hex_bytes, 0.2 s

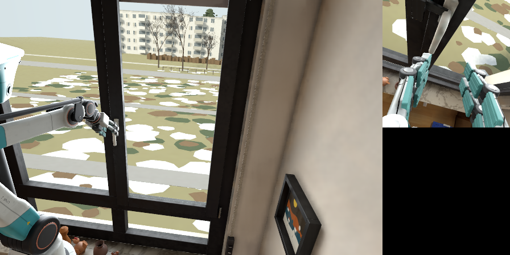R -390 488 1066, 15 71 69, 98 -17 -4, 55. Camera 2145, 2 38 92, 100 -6 0

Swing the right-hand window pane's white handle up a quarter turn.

81E7548E58858D096F8A0
